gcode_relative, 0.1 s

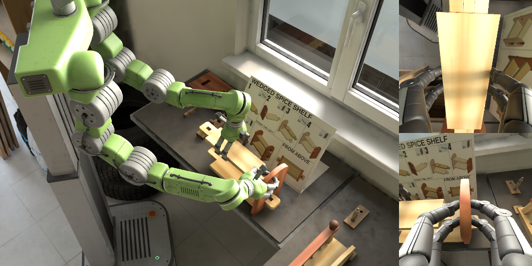R 588 -295 1017, 67 48 -56, 52 -85 -10, 11, tips 18 -14 145, 18 14 145, -18 14 145, -18 -13 145. L 505 -101 978, -4 6 -100, 84 54 0, 77, tips 18 47 147, 18 -46 146, -18 -46 146, -18 47 146. Base. Camera 245 -1096 2201, 9 67 -74, 98 -17 -3

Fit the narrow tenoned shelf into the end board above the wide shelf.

T1 G91 G1 X0.0 Y0.0 Z0.0 A0.0 B0.0 C0.0 S0.0
T2 G91 G1 X-0.3 Y0.1 Z0.4 A0.3 B0.0 C0.0 S62.6
